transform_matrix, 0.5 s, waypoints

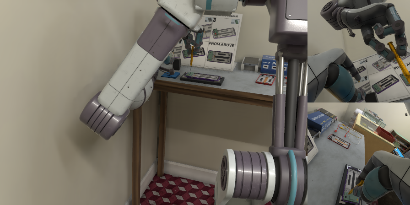R 634 251 942, 0 -4 -100, -41 -91 3, 0, tips 23 47 153, 24 71 155, 9 56 79. L 707 349 903, 88 -31 -36, -41 -10 -91, 12, tips 22 -35 154, 23 -82 155, 9 -54 92. Base. Camera -817 214 1254, 92 13 -37, 15 -99 3
right matrix: 0.910 -0.414 0.001 0.634 -0.414 -0.910 -0.035 0.251 0.015 0.032 -0.999 0.942; gripper: 0.000; thumb: 0.023 0.047 0.153; index: 0.024 0.071 0.155; middle: 0.009 0.056 0.079
left matrix: -0.245 -0.410 0.878 0.707 -0.945 -0.102 -0.311 0.349 0.217 -0.906 -0.362 0.903; gripper: 0.012; thumb: 0.022 -0.035 0.154; index: 0.023 -0.082 0.155; middle: 0.009 -0.054 0.092
base: 0.000 0.000 0.000

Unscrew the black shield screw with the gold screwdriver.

right matrix: 0.391 -0.920 -0.023 0.635 -0.920 -0.391 -0.026 0.252 0.015 0.032 -0.999 0.944; thumb: 0.026 0.064 0.147; index: 0.027 0.055 0.148
left matrix: -0.244 -0.410 0.879 0.707 -0.945 -0.102 -0.310 0.349 0.216 -0.907 -0.363 0.905; gripper: 0.013; middle: 0.009 -0.054 0.093
